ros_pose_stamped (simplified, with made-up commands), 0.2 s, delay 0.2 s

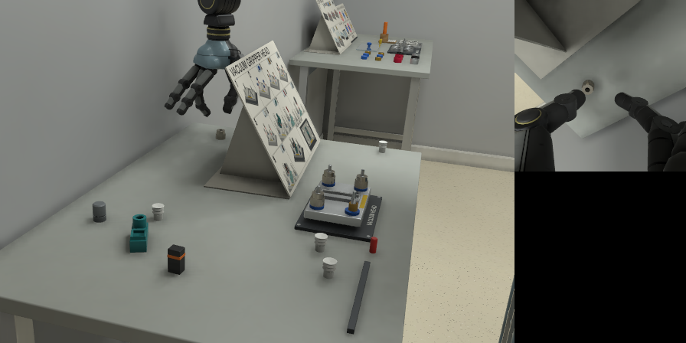R 748 -189 96, -1 1 -100, 47 88 0, 42, tips 0 -34 176, 30 124 157, 0 32 178, -30 124 157. Base. Camera 50 1141 488, 37 -86 -35, -91 -41 5
pose: {position: {x: 0.7484, y: -0.1888, z: 0.0962}, orientation: {x: -0.245, y: -0.970, z: -0.002, w: 0.004}}
gripper: {position: 0.0419}
thumb: {thumb_x: 0.0000, thumb_y: -0.0337, thumb_z: 0.1761}
index: {index_x: 0.0303, index_y: 0.1242, index_z: 0.1569}
middle: {middle_x: 0.0000, middle_y: 0.0315, middle_z: 0.1782}
ring: {ring_x: -0.0303, ring_y: 0.1243, ring_z: 0.1569}
base: {forward: 0.0000, left: 0.0000, turn_left: 0.000}

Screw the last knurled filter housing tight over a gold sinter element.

pose: {position: {x: 0.7517, y: -0.2175, z: 0.0660}, orientation: {x: -0.232, y: -0.973, z: -0.001, w: 0.000}}
gripper: {position: 0.0423}
thumb: {thumb_x: 0.0000, thumb_y: -0.0335, thumb_z: 0.1761}
index: {index_x: 0.0303, index_y: 0.1242, index_z: 0.1570}
middle: {middle_x: 0.0000, middle_y: 0.0319, middle_z: 0.1781}
